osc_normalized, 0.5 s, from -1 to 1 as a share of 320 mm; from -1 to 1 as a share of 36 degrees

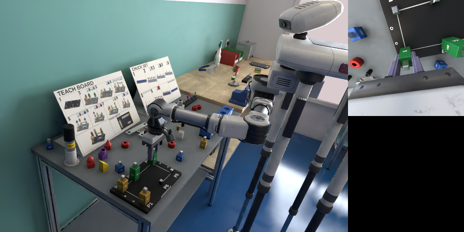R 615 387 940, 1 0 -100, 16 99 0, 28. Base. Camera 304 1162 1579, 26 -85 -47, -93 -35 12

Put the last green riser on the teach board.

[0.000, 0.000, -0.013, -0.008, 0.003, -0.001, 0.17, 0.000, 0.000, 0.000]
